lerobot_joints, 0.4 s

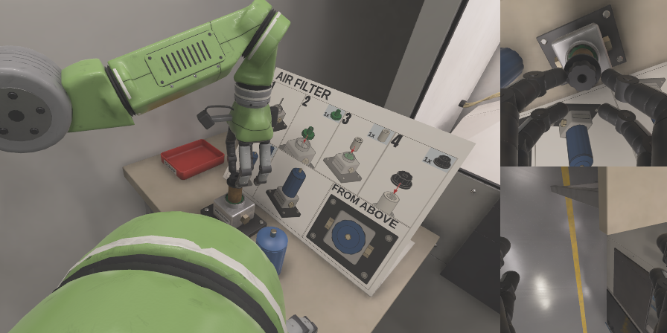R joints -13 -43 67 90 142 115 142, 442 -117 997, 34 8 -94, 92 21 34, 126, tips 18 -74 147, 18 74 147, -18 74 147, -18 -74 147. L joints 2 7 55 46 126 140 27, 570 215 1005, 0 0 -100, 13 99 0, 30, tips 19 23 146, 18 -23 147, -18 -23 147, -18 23 146. Torso joints 819. Base. Camera 360 -178 1338, 40 71 -58, 90 -43 8
{"right_j1.pos": -12.5, "right_j2.pos": -42.6, "right_j3.pos": 67.0, "right_j4.pos": 89.6, "right_j5.pos": 142.0, "right_j6.pos": 114.8, "right_j7.pos": 141.7, "right_grip.pos": 100, "right_thumb_x.pos": 18.4, "right_thumb_y.pos": -73.9, "right_thumb_z.pos": 146.7, "right_index_x.pos": 18.4, "right_index_y.pos": 73.7, "right_index_z.pos": 146.7, "right_middle_x.pos": -18.4, "right_middle_y.pos": 73.7, "right_middle_z.pos": 146.7, "right_ring_x.pos": -18.4, "right_ring_y.pos": -73.7, "right_ring_z.pos": 146.7, "left_j1.pos": 2.1, "left_j2.pos": 7.4, "left_j3.pos": 55.4, "left_j4.pos": 45.8, "left_j5.pos": 126.3, "left_j6.pos": 139.7, "left_j7.pos": 27.0, "left_grip.pos": 24, "left_thumb_x.pos": 18.8, "left_thumb_y.pos": 22.8, "left_thumb_z.pos": 146.3, "left_index_x.pos": 18.4, "left_index_y.pos": -23.2, "left_index_z.pos": 146.7, "left_middle_x.pos": -18.4, "left_middle_y.pos": -22.7, "left_middle_z.pos": 146.5, "left_ring_x.pos": -18.4, "left_ring_y.pos": 22.5, "left_ring_z.pos": 146.2, "t1.pos": 819.3, "forward.pos": 0.0, "left.pos": 0.0, "turn_left.pos": 0.0}

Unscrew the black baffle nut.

{"right_j1.pos": -12.5, "right_j2.pos": -42.6, "right_j3.pos": 67.0, "right_j4.pos": 89.5, "right_j5.pos": 142.0, "right_j6.pos": 114.8, "right_j7.pos": 141.7, "right_grip.pos": 100, "right_thumb_x.pos": 18.4, "right_thumb_y.pos": -73.8, "right_thumb_z.pos": 146.7, "right_index_x.pos": 18.4, "right_index_y.pos": 73.6, "right_index_z.pos": 146.7, "right_middle_x.pos": -18.4, "right_middle_y.pos": 73.6, "right_middle_z.pos": 146.7, "right_ring_x.pos": -18.4, "right_ring_y.pos": -73.6, "right_ring_z.pos": 146.7, "left_j1.pos": 0.5, "left_j2.pos": 2.7, "left_j3.pos": 64.6, "left_j4.pos": 39.1, "left_j5.pos": 129.1, "left_j6.pos": 135.6, "left_j7.pos": -20.5, "left_grip.pos": 24, "left_thumb_x.pos": 18.8, "left_thumb_y.pos": 22.7, "left_thumb_z.pos": 146.4, "left_index_x.pos": 18.4, "left_index_y.pos": -23.7, "left_index_z.pos": 146.5, "left_middle_x.pos": -18.4, "left_middle_y.pos": -22.3, "left_middle_z.pos": 146.5, "left_ring_x.pos": -18.4, "left_ring_y.pos": 22.3, "left_ring_z.pos": 146.1, "t1.pos": 819.3, "forward.pos": -0.1, "left.pos": -0.1, "turn_left.pos": 0.0}
